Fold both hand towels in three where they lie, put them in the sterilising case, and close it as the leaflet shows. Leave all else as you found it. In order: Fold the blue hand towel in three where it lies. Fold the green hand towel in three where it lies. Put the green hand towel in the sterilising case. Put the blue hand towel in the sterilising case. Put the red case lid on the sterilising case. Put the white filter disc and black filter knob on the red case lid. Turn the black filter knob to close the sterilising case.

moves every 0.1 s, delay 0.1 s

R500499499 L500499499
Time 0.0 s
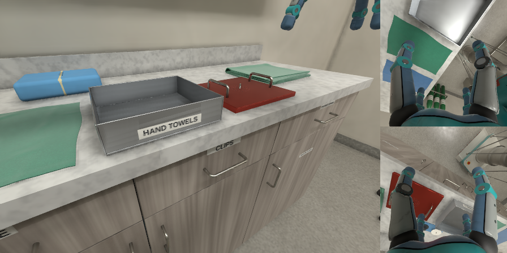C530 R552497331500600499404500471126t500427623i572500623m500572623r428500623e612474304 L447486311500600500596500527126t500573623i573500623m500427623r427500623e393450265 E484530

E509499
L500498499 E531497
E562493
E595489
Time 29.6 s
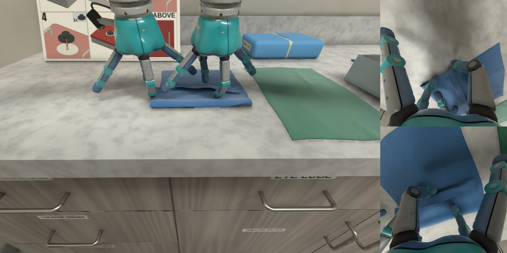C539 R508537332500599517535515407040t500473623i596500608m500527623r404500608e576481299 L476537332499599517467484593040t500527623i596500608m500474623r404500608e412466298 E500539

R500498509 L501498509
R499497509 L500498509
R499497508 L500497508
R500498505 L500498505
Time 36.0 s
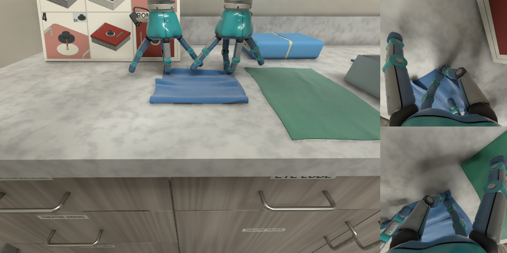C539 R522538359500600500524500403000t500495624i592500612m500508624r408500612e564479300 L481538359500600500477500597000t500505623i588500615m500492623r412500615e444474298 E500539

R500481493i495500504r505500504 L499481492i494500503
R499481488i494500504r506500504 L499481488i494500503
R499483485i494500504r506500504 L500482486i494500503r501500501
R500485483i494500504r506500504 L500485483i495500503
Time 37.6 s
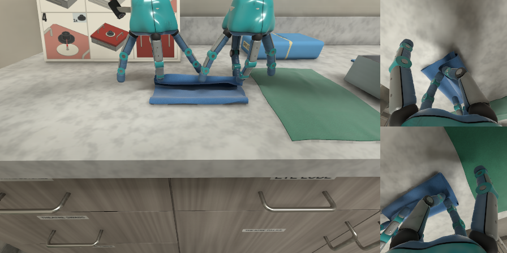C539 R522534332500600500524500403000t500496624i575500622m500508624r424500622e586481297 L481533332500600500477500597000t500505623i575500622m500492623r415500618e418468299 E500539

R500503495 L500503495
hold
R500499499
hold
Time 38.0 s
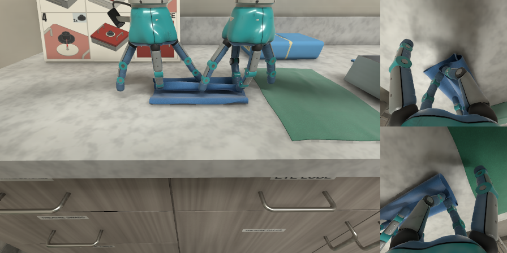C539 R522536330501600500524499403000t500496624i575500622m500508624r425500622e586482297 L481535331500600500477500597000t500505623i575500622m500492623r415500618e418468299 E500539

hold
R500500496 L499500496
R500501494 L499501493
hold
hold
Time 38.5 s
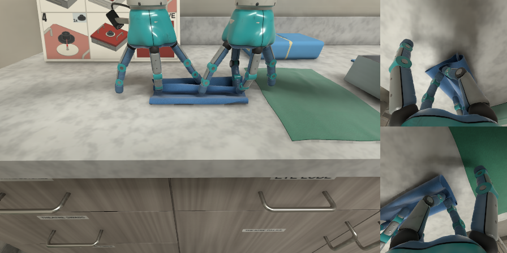C539 R521536329500600500524500403000t500496624i575500622m500508624r425500622e587482297 L481536329500600500477500597000t500505623i575500622m500492623r415500618e417468299 E500539

R501499499 L500499499
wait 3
L500499499
hold
hold
R500498499
R500497500t500508495i503500499m500487493r497500498 L500498499t500495496i503500499m500509494r499500499
Rt500496498i511500494m500500497r489500494 L500497499t500505499i511500494m500498498r495500496
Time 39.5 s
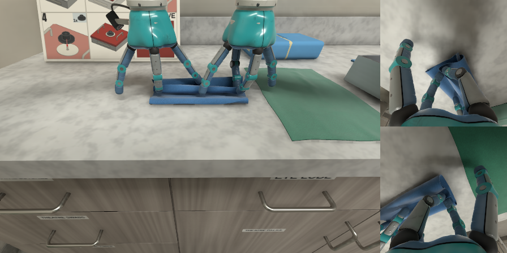C539 R522536329500600500524499403000t500496624i575500622m500508624r425500622e587482297 L481536329500600500477500597000t500505623i575500622m500492623r415500618e417468299 E500539

R500497499t500485499i515500491m500513499r485500491 Lt500516500i516500490m500487500r494500496
Rt500480500i515500490m500517500r485500491 Lt500519501m500483501r489500492
Rt500483500i511500492m500517501r489500492 Li511500492m500484502
Rt500491500i508500494m500510501r492500494 Li507500494m500491501
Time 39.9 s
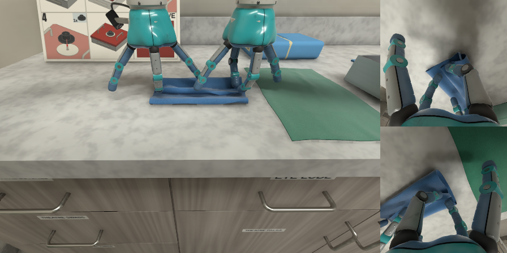C539 R522536329500600500524499403030t500478623i591500612m500521623r409500613e587482297 L481536329500600500477500597030t500523623i591500613m500479623r407500611e417468299 E500539

Ri505500496m500504500r495500496 Lt500502500i505500496r497500497
Li503500497m500499500r497500497
Rr499500499 Li502500499
R501497501496500500500i501500499 L503497502496500501500
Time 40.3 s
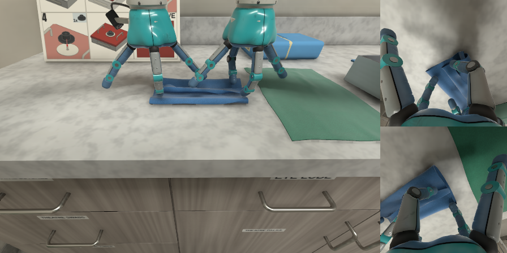C539 R522536329500600500524499403036t500475623i595500609m500525623r404500609e587482297 L481536329500600500477500597036t500525623i595500609m500475623r406500611e417468299 E500539

R502496504491500500500 L506494505491500501500
R503495505488500500500 L509493507488500500500
R503495505487500500500 L510493507487500499500
R504498503491500500500 L510498505491500499500
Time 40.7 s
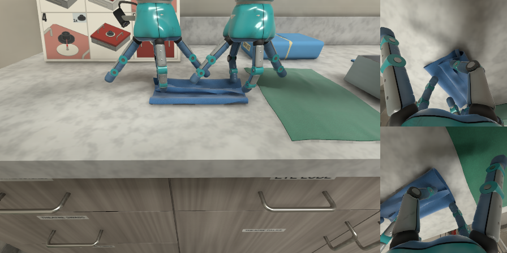C539 R523534331501599483524483404036t500475623i595500610m500525623r404500609e582481298 L484534332500599483477516596036t500525623i596500609m500475623r406500611e426470299 E500539

R505502501 L509504503497500500500
R504504500 L506507499
R502505498 L503506497
R500503494 L501503494500500500500
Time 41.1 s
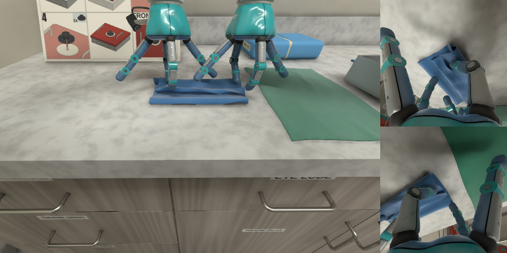C539 R524536332501598480524481405036t500475623i595500610m500525623r404500609e582482298 L487536332500598480477519595036t500525623i596500609m500475623r406500611e430472299 E500539

R500500490 L500500490
R501499489 L500499489
R500498489 L500498490
R500498493 L500498493
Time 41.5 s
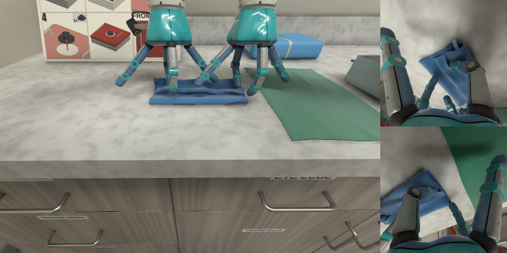C539 R525537328501598480524481405036t500475623i595500610m500525623r404500609e585483297 L487537329500598480477519595036t500525623i596500609m500475623r406500611e428472299 E500539

hold
R500499498
hold
hold
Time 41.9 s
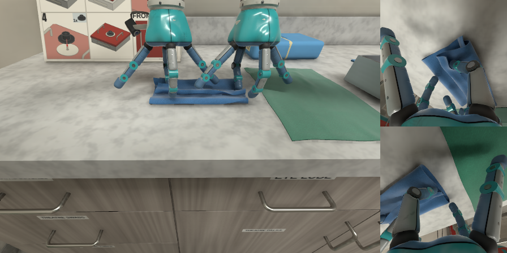C539 R525537327501598480524481405036t500475623i595500610m500525623r404500609e585483297 L487536328500598480477519595036t500525623i596500609m500475623r406500611e427472299 E500539

hold
R500497498 L500498496
R500496496 L501498492
R500495494 L502497491
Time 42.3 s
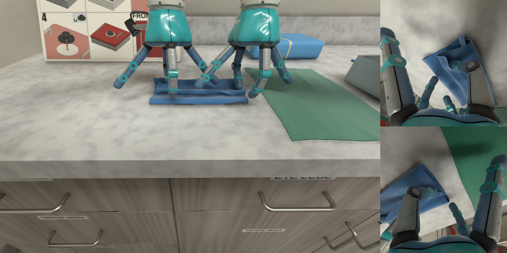C539 R525536326501598480524481405036t500475623i595500610m500525623r404500609e586483297 L487536326500598480477519595036t500525623i596500609m500475623r406500611e427472299 E500539

R500495493 L503496491
R500495492 L504495491
R500496491 L505496490
R500497489 L504497489
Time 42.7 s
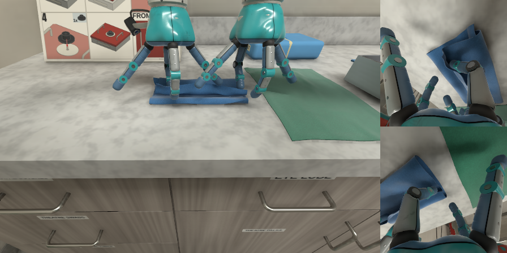C539 R525535323501598480524481405036t500475623i595500610m500525623r404500609e587483296 L489535323500598480477519595036t500525623i596500609m500475623r406500611e426471299 E500539

R500498488 L503497488
R500498488 L503497487
R500498489 L502498488
L501498493
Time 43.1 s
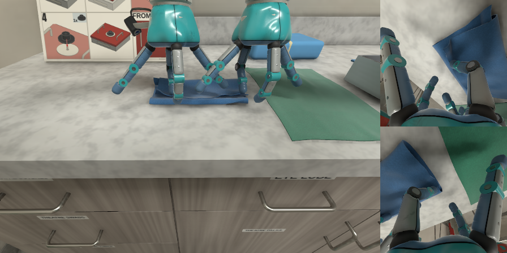C539 R525534318501598480524481405036t500475623i595500610m500525623r404500609e590483296 L490535318500598480477519595036t500525623i596500609m500475623r406500611e425471299 E500539

hold
hold
hold
R500481496505500500500t500503500i501500499m500497500 L500482495506500500500t500497500m500503500r498500498
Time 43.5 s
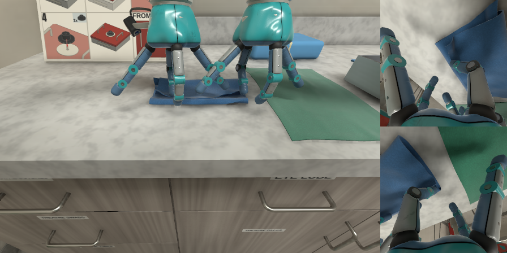C539 R525534318501598481524481405036t500475623i595500610m500525623r404500609e590483296 L490534317500598481477518596036t500525623i596500609m500475623r406500611e425470299 E500539

R501466492510500500500t500504499m500495498r501500501 L501467491511500500500t500497499m500505498
R507468483510500500500t500503500m500497500r499500500 L503467483510500500500t500497500m500503500
R514478475506500500500t500503499m500496499r501500500 L505476476506500500500t500497499m500504499
R517483473504500500500t500500501m500500501r500500499 L506481474504500500500t500500501m500500501
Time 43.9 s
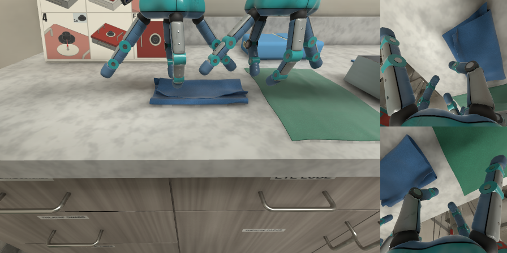C539 R528522312500600493524493403029t500478623i595500610m500521623r404500609e597477294 L491523311500600494477506597029t500521623i596500609m500479622r407500611e422461299 E500539

R517483472504500500500t500503499i501500499m500496499r501500500 L506482473504500500500t500498499m500504499
R517482471504500500500t500499501i502500498m500501501r498500498 L505480472504500500500t500501501m500499501r497500497
R516483473504500499500r498500498 L505482473504500501500
R510490484r498500498 L503489483
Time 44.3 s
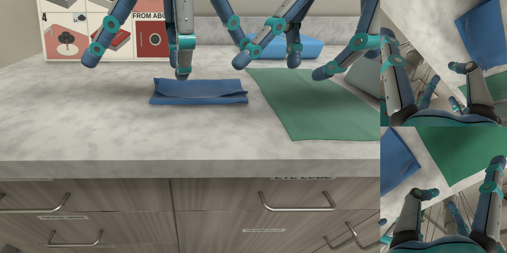C539 R535516300501600500524500403028t500479623i594500610m500520623r407500612e606472290 L494515300499600500477500597028t500521623i596500609m500480623r407500611e423455299 E500539

R503496495
Rr498500498 Lm500499500
Rr498500498
R500498498 L501498499
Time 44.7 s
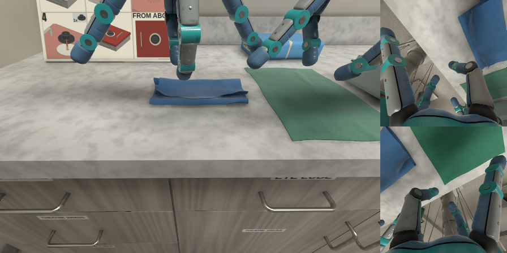C539 R536515299501600500524500403029t500478624i594500610m500521623r409500613e607472290 L494514298499600500477500597030t500522623i596500609m500479623r407500611e423454298 E500539

B499500496
B497500489
R500498499 B494500479
B492500471
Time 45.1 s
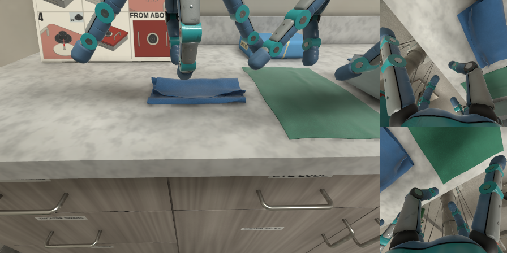C539 R536515299501600500524499403029t500478624i594500610m500521623r410500614e606472291 L494514298499600500477500597030t500522623i596500609m500478623r407500611e423454298 E500539

R501498497 B490499464
R501499499 B488498457
B486497448
L501499499 B484496439
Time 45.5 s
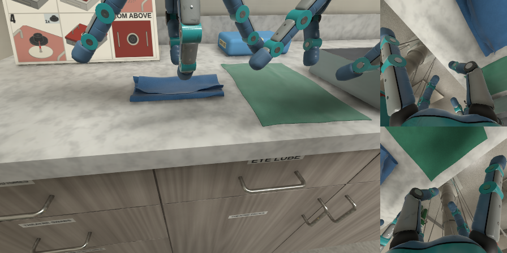C539 R536515299501600500524499403029t500478624i594500610m500521623r410500614e606472292 L494514298499600500477500597030t500522623i596500609m500478623r407500611e422454298 E500539

B483494430
B481493420
R501499500 B480492410
L501498499 B479491401
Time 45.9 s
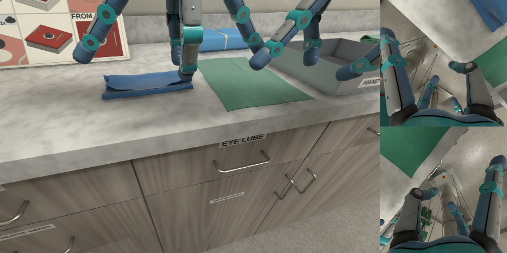C539 R537515299501600500524500403029t500478624i594500610m500521623r410500614e606472294 L495514298499600500477500597030t500522623i596500609m500478623r407500611e421454298 E500539

R501498499 L501498499500501500500 B479489396
B479487394
L500499500 B479485391
B479483389
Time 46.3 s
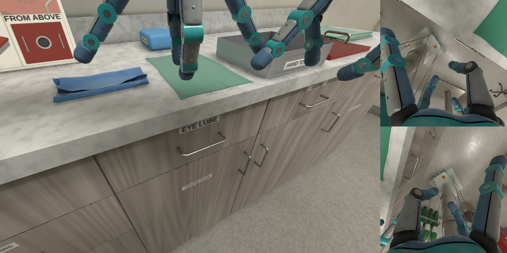C539 R537515299501600500524500403029t500478624i594500610m500521623r410500614e608472289 L495514298499600500478500598030t500522623i596500609m500478623r407500611e424454298 E500539

B480481390
B481478391
R500499500 B481477392
B481475394
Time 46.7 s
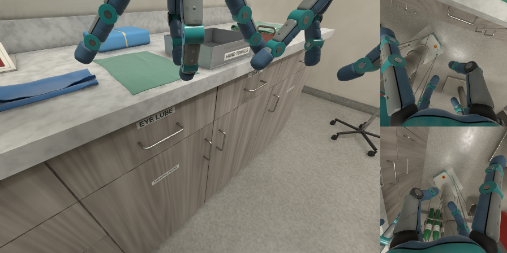C539 R537515299501600500524500403029t500478624i594500610m500521623r410500614e606472293 L495515298499600500478500598030t500522623i596500609m500478623r407500611e422454297 E500539

L500498499 B481472399
B482470404
B483468408
B484466412
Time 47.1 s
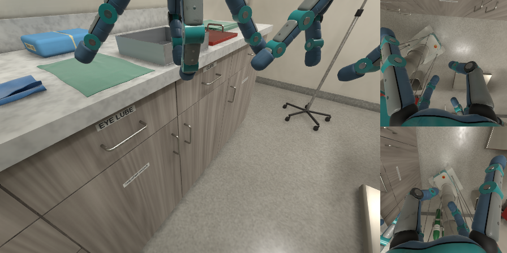C539 R537515299501600500524500403029t500478624i594500610m500521623r410500614e608472289 L495514298499600500478500598030t500522623i596500609m500478623r407500611e424454299 E500539

B485464418
B486463425
B488461432
B490459439
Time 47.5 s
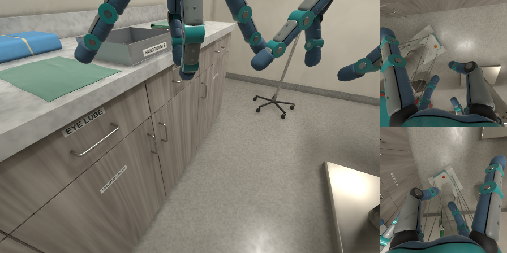C539 R537515299501600500524500403029t500478624i594500610m500521623r410500614e608472290 L495514298499600500478500598030t500522623i596500609m500478623r407500611e424454299 E500539

B492458450
B494456464
R499498501 L499499500
L499499500500499500500 B502454495
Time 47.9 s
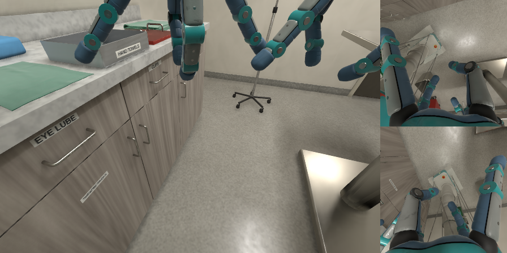C539 R537515299501600500524500403029t500478624i594500610m500521623r410500614e608472290 L495514298499600500478500598030t500522623i596500609m500478623r407500611e424454299 E500539

R499499500 L499499500 B513453507
B527453520
B538454521
R499499503 B547455522
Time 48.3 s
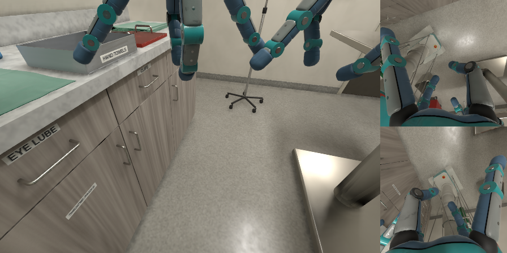C539 R536515299501600500524500403029t500478624i594500610m500521623r410500614e608472290 L495515298499600500477500597030t500522623i596500609m500478623r407500611e424454299 E500539

L500498500 B553456522
B555457522
B553458522
B548459523
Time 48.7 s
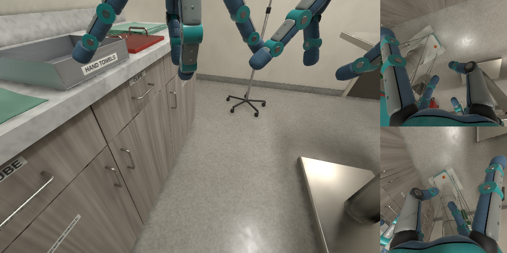C539 R536515299501600500524499403029t500478624i594500610m500521623r410500614e607472289 L494514298499600500477500597030t500522623i596500609m500478623r407500611e424454298 E500539

B539459523
B526459523
B513460524
B503459527
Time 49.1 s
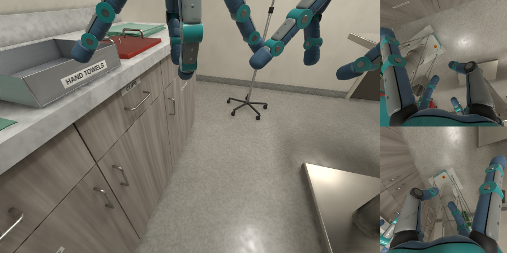C539 R536515299501600500524499403029t500478624i594500610m500521623r410500614e607472289 L494514298499600500477500597030t500522623i596500609m500478623r407500611e423454298 E500539

B500460533
R498499500500499500500 B500461525
B502462529
R501499500 L501499500 B503463545
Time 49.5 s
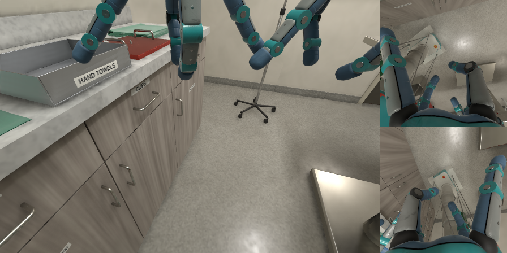C539 R536515299501600500525499403029t500478624i594500610m500521623r410500614e607472289 L494514298499600500477500597030t500522623i596500609m500478623r407500611e423454298 E500539

B505463561
B506465566
B507467577
R500500501 L500499501 B508469587
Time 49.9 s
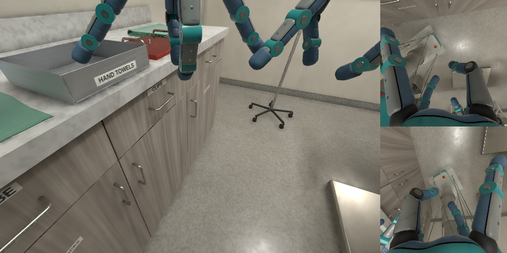C539 R536515299501600500525500403029t500478624i594500610m500521623r410500614e607472290 L494514298499600500477500597030t500522623i596500609m500478623r407500611e423454298 E500539

B510471593
B511474597
L500499500 B513477602
R499498500 B514480605
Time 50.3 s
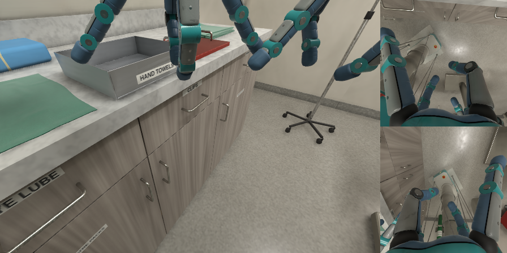C539 R536515299501600500525500403029t500478624i594500610m500521623r410500614e607472290 L494514298499600500477500597030t500522623i596500609m500478623r407500611e423454299 E500539

B515483607
B516487607
B516490607
L499498500 B517493605
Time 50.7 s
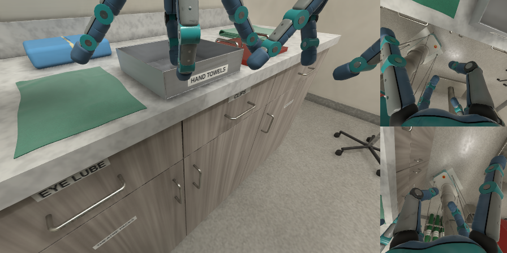C539 R536515299501600500525499403029t500478624i594500610m500521623r410500614e609472285 L494515298499600500477500597030t500522623i596500609m500478623r407500611e426454300 E500539

B518497599
B518500594
B518503587
B519506579
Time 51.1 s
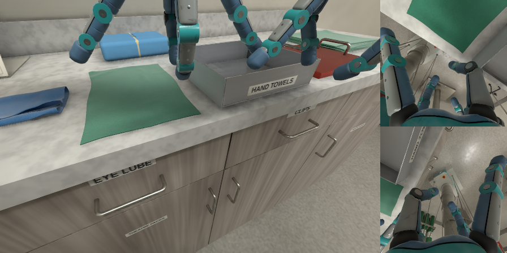C539 R536515299501600500525500403029t500478624i594500610m500521623r410500614e607472290 L494514298499600500477500597030t500522623i596500609m500478623r407500611e423454298 E500539

B518509570
B517511558
B515514545
B514516532
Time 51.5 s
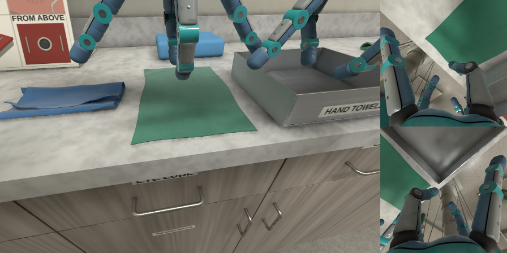C539 R536515299501600500525499403029t500478624i594500610m500521623r410500614e607472290 L494514298499600500477500597030t500522623i596500609m500478623r407500611e423454298 E500539

R501499499 B511518523
L501499500 B508520517
B505521512
B503522505
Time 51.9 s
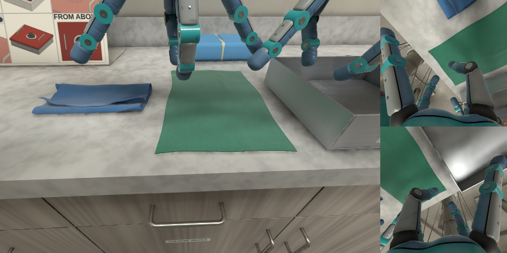C539 R536515299501600499525499403029t500478624i594500610m500521623r410500614e607472289 L494515298499600500477500597030t500522623i596500609m500478623r407500611e423454298 E500539

B501523504
B500523501
hold
hold
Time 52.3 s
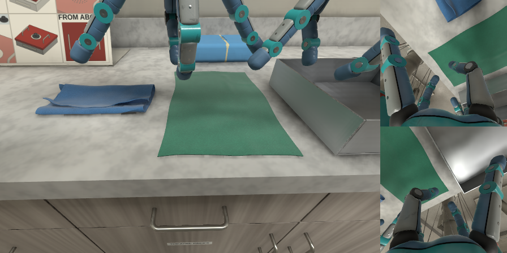C539 R536515299501600500525499403029t500478624i594500610m500521623r410500614e607472290 L494514298499600500477500597030t500522623i596500609m500478623r407500611e423454298 E500539

hold
hold
hold
hold
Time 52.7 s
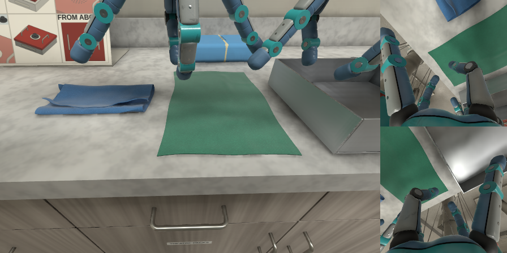C539 R536515299501600500525500403029t500478624i594500610m500521623r410500614e607472290 L494514298499600500477500597030t500522623i596500609m500478623r407500611e423454298 E500539

Ri502500498r492500493 B500500500
Ri495500504
hold
Ri495500504
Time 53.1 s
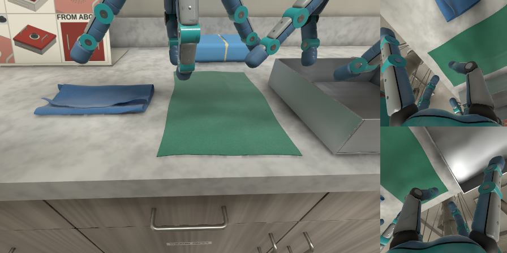C539 R536515299501600500525499403029t500478624i590500614m500521623r405500610e607472290 L494514298499600500477500597030t500522623i596500609m500478623r407500611e423454298 E500539

Ri495500504
Ri495500504
Ri495500503
Ri495500503
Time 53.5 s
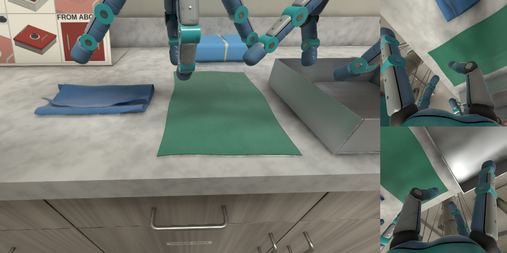C539 R536515299501600500525499403029t500478624i582500620m500521623r404500609e607472290 L494514298499600500477500597030t500522623i596500609m500478623r407500611e423454298 E500539

Ri499500501
Ri502500499
Ri502500499
hold
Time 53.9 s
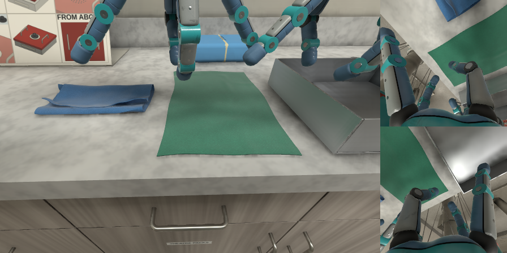C539 R536515299501600500525499403029t500478624i581500620m500521623r404500609e607472290 L494514298499600500477500597030t500522623i596500609m500478623r407500611e423454298 E500539

R498499498 L499500498
R491502495500499498500 L495509494500499500500
R482506492500498497500 L491520490500498500500
R478507491500498496500 L488524488500498499500
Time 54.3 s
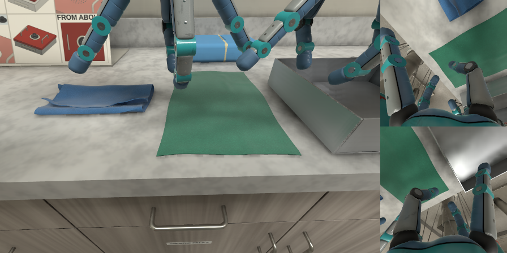C539 R532517297503600500526499404029t500478624i581500620m500521623r404500609e602473292 L492519296499600500476500597030t500522623i596500609m500478623r407500611e421456299 E500539

R480509492501498496500e476497511 L489525489500498499500
R488516492e487496506 L494530491
R496522492500500500500e497505501 L499532494
R501515495 L500521496
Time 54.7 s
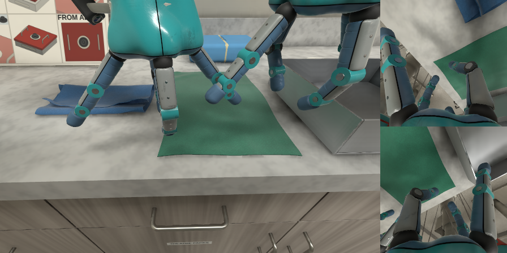C539 R527524294507600500528498404029t500478624i581500620m500521623r404500609e596473295 L489533293500600500474500597030t500522623i596500609m500478623r407500611e420464299 E500539

R501504498 L500505499
hold
hold
hold
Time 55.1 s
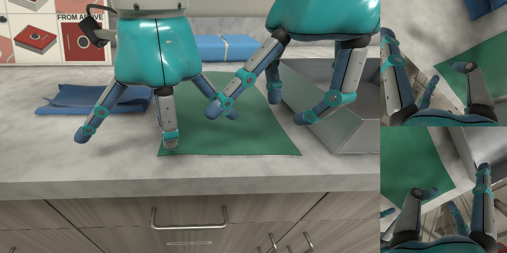C539 R527526294506600500528498404029t500478624i581500620m500521623r404500609e596474295 L489535292500600500474500597030t500522623i596500609m500478623r407500611e420465299 E500539

hold
R500498500
L500498500
hold
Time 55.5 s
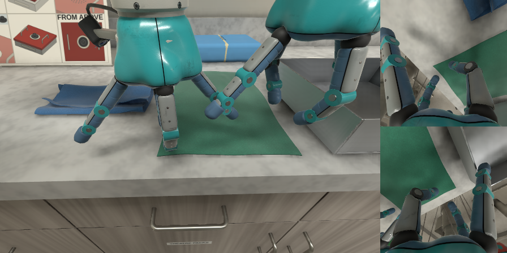C539 R527526294506600500528498404029t500478624i581500620m500521623r404500609e596474295 L489535293500600500474500597030t500522623i596500609m500478623r407500611e420465299 E500539

hold
hold
R499492499i498500501
R498486499
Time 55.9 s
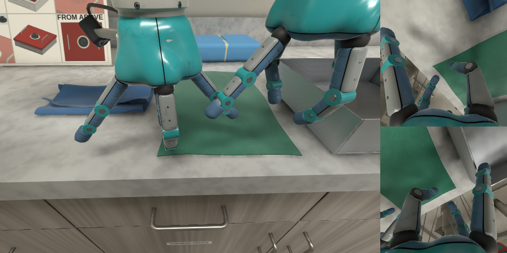C539 R526524294506600500528498404029t500478624i580500621m500521623r404500609e596474295 L489535293500600500474500597030t500522623i596500609m500478623r407500611e420465299 E500539

R498489499i497500501 L500498499
Ri496500502
Ri495500502
Ri494500502
